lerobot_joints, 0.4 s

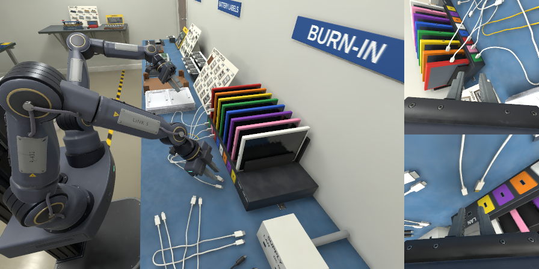R joints -39 33 -35 101 -39 24 75, 584 -189 77, 58 -16 -80, 53 82 22, 21. L joints 69 27 65 87 8 54 16, 536 293 187, 50 -65 -58, -36 45 -82, 26. Torso joints 400. Base. Camera 432 -585 607, 20 74 -64, 97 -24 1
{"right_j1.pos": -38.6, "right_j2.pos": 32.7, "right_j3.pos": -35.4, "right_j4.pos": 100.7, "right_j5.pos": -38.7, "right_j6.pos": 24.2, "right_j7.pos": 75.3, "right_grip.pos": 19, "left_j1.pos": 69.0, "left_j2.pos": 26.8, "left_j3.pos": 65.1, "left_j4.pos": 87.4, "left_j5.pos": 7.8, "left_j6.pos": 53.8, "left_j7.pos": 16.4, "left_grip.pos": 24, "t1.pos": 400.2, "forward.pos": 0.0, "left.pos": 0.0, "turn_left.pos": 0.0}

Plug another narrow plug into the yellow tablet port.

{"right_j1.pos": -39.9, "right_j2.pos": 38.3, "right_j3.pos": -35.5, "right_j4.pos": 96.2, "right_j5.pos": -39.3, "right_j6.pos": 32.6, "right_j7.pos": 74.0, "right_grip.pos": 19, "left_j1.pos": 69.0, "left_j2.pos": 26.8, "left_j3.pos": 65.1, "left_j4.pos": 87.4, "left_j5.pos": 7.8, "left_j6.pos": 53.9, "left_j7.pos": 16.3, "left_grip.pos": 24, "t1.pos": 400.2, "forward.pos": 0.0, "left.pos": 0.0, "turn_left.pos": 0.0}
